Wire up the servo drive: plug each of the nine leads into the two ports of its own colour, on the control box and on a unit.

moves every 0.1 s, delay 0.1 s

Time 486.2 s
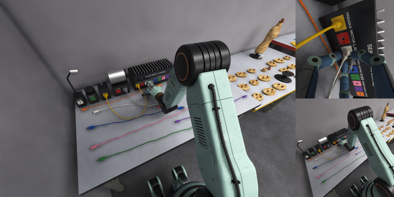C548 R503638402460524588559433545020t500483647i520511647m487506647e533542316

R500499499
hold
hold
hold
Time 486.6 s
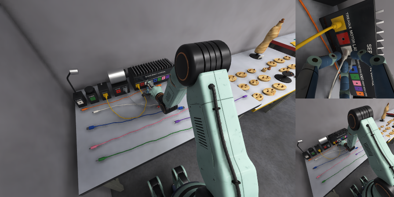C548 R503638401460524588559433545020t500483647i520511647m488506647e533542316

Rt500509500i491495501m505498500
hold
Ri490495500
Rt500504499i492496499m505497499
R500500500t500506498i495497499m507495498
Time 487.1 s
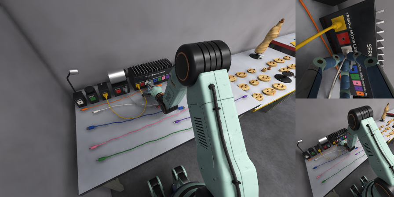C548 R503638401460524588559433545007t500490648i511506648m491506648e533542316

Rt500508496m509493496
Rt500509495m510492494
Rt500510494m511491492
Rt500511494
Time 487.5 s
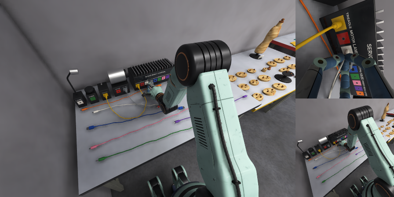C548 R503638401460524588559433545002t500491647i507504647m492505648e533542316

Rt500512493m510490492
hold
hold
R500501501
R499501503
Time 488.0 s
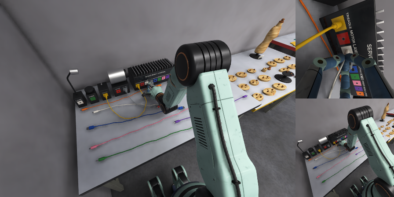C548 R503638401460524588559433545002t500492647i507504647m492506647e533542316

R499501504
R498500504
R498500505t500500501m501496500
R497500506i499499499m502494499
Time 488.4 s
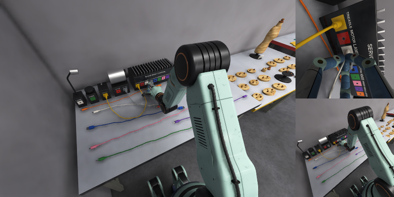C548 R502639402460524588559433545002t500492646i507504647m492506647e532542316

R496501506m502492499
R495501505t500503499m505491497
R496500505t500506498i500501501m507491496
R498499505t500509496i500503502m509492494
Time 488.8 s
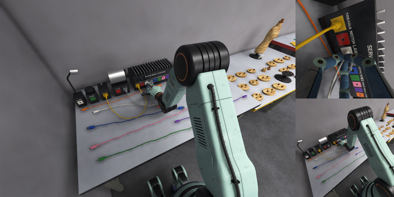C548 R502638403460524588559433545003t500489648i506503645m491504648e532543316

R499500506
R499501506
R499502507t500504498i501502501m503501499
R499503507t500506496i501504502m504501498
